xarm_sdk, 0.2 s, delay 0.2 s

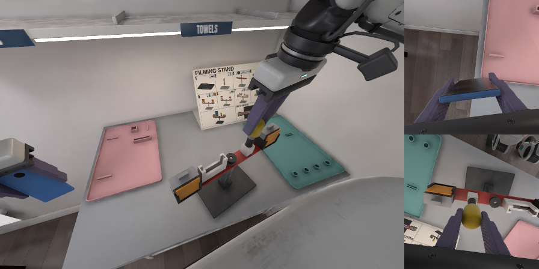R 324 -268 1131, 17 2 -98, -14 99 0, 37. L 468 285 1012, 24 3 -97, 13 -99 0, 71. Base. Head -25 45. Camera 144 -34 1362, 64 -30 -71, -42 -91 0
right.set_servo_cartesian([323.9, -267.7, 1131.3, -179.7, 10.1, -171.8])
right.set_gripper_position(244)
left.set_servo_cartesian([468.2, 285.4, 1011.7, -180.0, -13.9, 7.5])
left.set_gripper_position(473)
base.move(0.0, 0.0, 0.0)
head.move(-24.9, 45.0)

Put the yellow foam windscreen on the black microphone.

right.set_servo_cartesian([323.6, -268.5, 1127.3, -179.8, 10.1, -171.8])
right.set_gripper_position(220)
left.set_servo_cartesian([468.1, 285.3, 1012.3, -180.0, -13.9, 7.5])
left.set_gripper_position(406)
